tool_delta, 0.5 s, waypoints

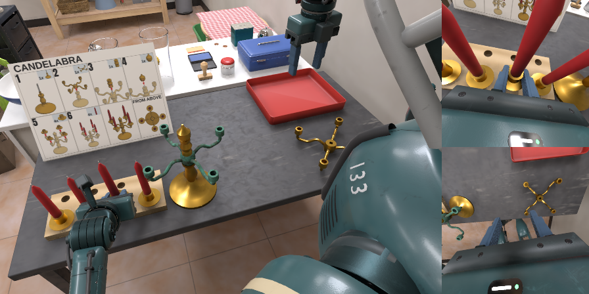R 196 338 607, 0 100 0, 91 0 41, 60. L -280 566 394, -19 57 80, 97 0 23, 27. Base. Camera 635, -2 71 70, 100 3 0

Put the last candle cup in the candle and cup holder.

R500500500 L498501502500500500473
